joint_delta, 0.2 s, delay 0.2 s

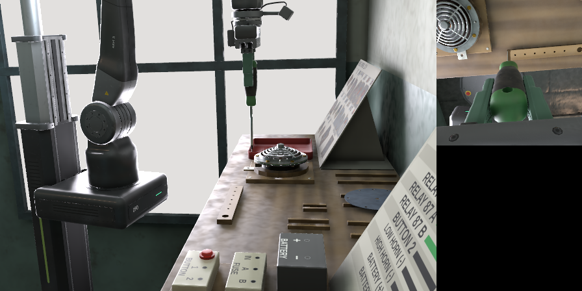R joints 1 18 77 0 85 -14, 502 -68 265, 0 0 -100, 23 -97 0, 31. Torso joints 424. Base. Camera 862 -1124 378, -38 90 -23, 93 38 -4

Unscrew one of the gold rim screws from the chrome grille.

R501500499500500499490 B477596500
